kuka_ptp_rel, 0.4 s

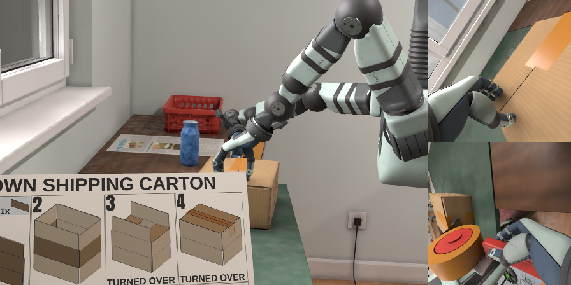R joints 89 39 47 41 -19 -104 46, 499 -247 834, -65 74 13, 18 33 -93, 16, tips 11 22 104, 15 51 105, 4 51 105, -11 49 99. L joints 156 22 25 131 32 8 -3, 462 183 876, 1 0 -100, -100 2 -1, 47, tips 12 -10 104, 17 -69 105, 4 -70 105, -11 -71 102. Torso joints 587. Base. Camera 208 1609 1274, 21 -95 -22, -97 -22 4

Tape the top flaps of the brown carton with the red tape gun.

R: PTP_REL {A1 -2.13, A2 -1.38, A3 0.76, A4 -2.61, A5 0.76, A6 -0.37, A7 -1.40}
R: GRIP(0.5)
R: SET_ring({ring_x 0.9, ring_y 0.9, ring_z 0.2})
L: GRIP(48.0)
